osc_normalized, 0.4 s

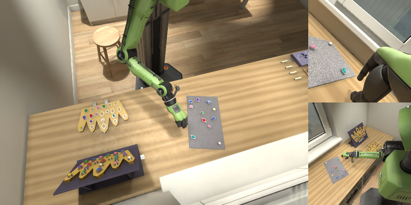R 512 -381 60, 38 -16 -91, 90 -17 40, 15, tips 15 26 124, 15 68 125, 6 43 74, -10 40 66. Base. Camera 579 -661 882, -29 30 -91, 71 71 0

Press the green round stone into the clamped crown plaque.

[0.147, 0.543, -0.026, 0.279, 0.253, -0.170, 0.69, 0.000, 0.000, 0.000, 0.000, 0.000, 0.000, 0.000, 0.000, 0.000, 0.000, 0.000, 0.000, 0.000, 0.000, 0.000]
